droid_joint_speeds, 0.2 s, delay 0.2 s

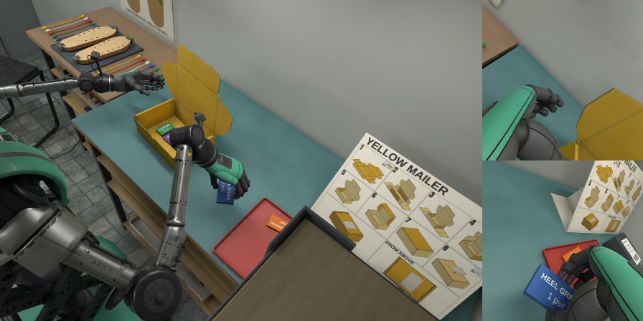R joints 28 50 -20 122 21 -110 72, 464 -334 111, -2 -2 -100, 67 -75 0, 43, tips 15 15 124, 21 73 125, 4 73 125, -13 72 121, -28 69 109. L joints 18 46 -27 101 62 -11 77, 583 153 109, 38 -92 -10, -91 -40 15, 88, tips 15 5 124, 21 -99 125, 4 -98 126, -13 -99 122, -28 -99 105. Torso joints 272. Base. Camera 73 -651 826, 52 38 -76, 68 -73 10

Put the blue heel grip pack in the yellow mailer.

[0.23, -0.23, -0.33, 0.08, -0.01, 0.09, -0.33, 0.70, 0.000, 0.000, 0.000, 0.000, 0.000, 0.000, 0.000, 0.000, 0.000, 0.000, 0.000, 0.000, 0.000, 0.000, 0.000, 0.00, 0.00, 0.00, 0.00, 0.00, 0.00, 0.00, 0.08, 0.000, 0.000, 0.000, 0.000, 0.000, 0.000, 0.000, 0.000, 0.000, 0.000, 0.000, 0.000, 0.000, 0.000, 0.000, 0.000, 0.000, 0.000, 0.00]
